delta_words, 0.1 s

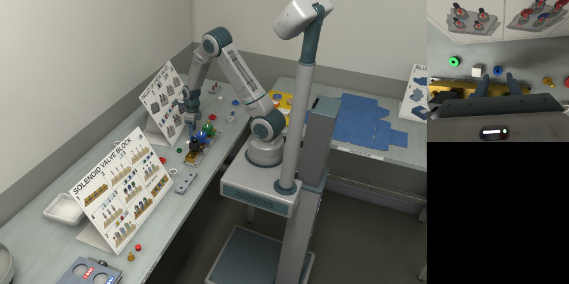R -90 1092 1551, 0 100 -1, 23 1 97, 39. Base. Camera 1148, 1 60 80, 100 -1 0

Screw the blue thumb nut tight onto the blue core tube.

R down 8 near 1 tipaway 0 B500500500
